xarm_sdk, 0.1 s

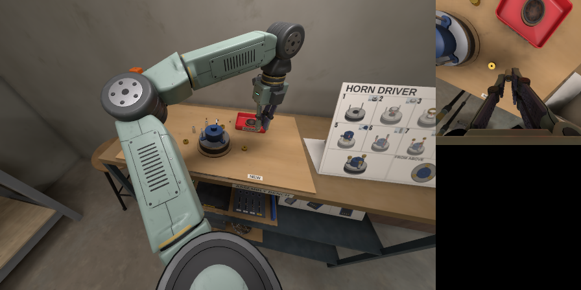R 662 -147 126, 0 0 -100, 38 -93 0, 12. Base. Camera 237 1 438, 71 1 -70, 2 -100 0
arm.set_servo_cartesian([662.1, -146.7, 125.7, 179.9, -0.2, 22.1])
arm.set_gripper_position(88)
base.move(0.0, 0.0, 0.0)

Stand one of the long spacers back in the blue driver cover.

arm.set_servo_cartesian([655.7, -121.8, 145.7, 180.1, -0.1, 22.0])
arm.set_gripper_position(57)
base.move(0.0, -0.1, 0.0)
